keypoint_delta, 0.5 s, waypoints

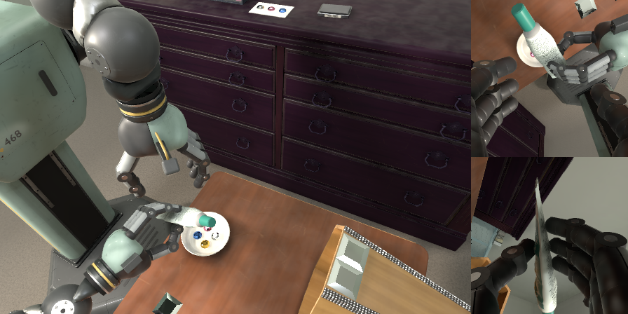R -170 535 337, 67 -1 75, -46 -80 40, 11, tips 0 -22 144, 23 5 145, 0 7 146, -23 8 146. L -141 402 319, -2 100 0, -93 -2 -37, 73, tips 0 52 145, 23 -40 147, 0 -39 147, -23 -41 147. Camera 698, -6 75 66, 100 8 0

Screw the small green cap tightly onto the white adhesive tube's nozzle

R500500499488496512512505491t500510497i500494497m500495498r500494498 L519532485522498485468500513t500490499i500505500m500504500r500506500
